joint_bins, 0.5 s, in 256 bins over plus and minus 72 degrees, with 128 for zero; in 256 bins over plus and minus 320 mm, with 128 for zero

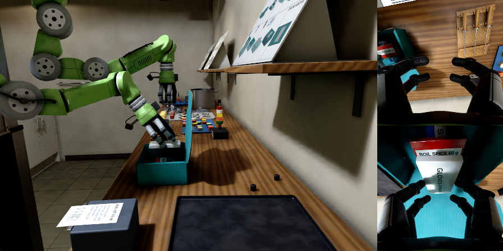R joints -48 -26 70 58 0 -89 -17, 480 89 126, 60 3 -80, -4 100 0, 56, tips 18 -36 146, 18 36 146, -18 29 146, -18 -29 146. L joints 22 -18 90 41 63 -151 -58, 467 352 218, 0 0 -100, 16 99 0, 39, tips 19 28 130, 18 -28 131, -18 -28 131, -18 27 131. Torso joints 787. Base. Camera 554 -778 361, 0 98 -21, 100 -1 -3

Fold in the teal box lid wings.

128 127 129 127 128 128 128 111 128 128 128 128 128 128 128 128 128 128 128 128 128 128 128 128 128 128 128 80 128 128 128 128 128 128 128 128 128 128 128 128 130 128 128 128
